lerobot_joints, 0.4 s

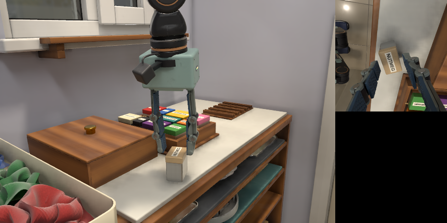R joints -38 32 0 103 -11 48 112, 434 265 870, 6 -13 -99, 92 40 0, 47. Torso joints 305. Camera 112 670 1080, 62 -74 -27, -77 -64 -3
{"j1.pos": -37.8, "j2.pos": 31.7, "j3.pos": 0.2, "j4.pos": 102.7, "j5.pos": -11.0, "j6.pos": 48.3, "j7.pos": 111.9, "grip.pos": 34, "t1.pos": 304.8}

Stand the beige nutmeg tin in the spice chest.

{"j1.pos": -37.7, "j2.pos": 32.3, "j3.pos": 0.1, "j4.pos": 102.9, "j5.pos": -11.1, "j6.pos": 47.6, "j7.pos": 111.8, "grip.pos": 34, "t1.pos": 304.9}
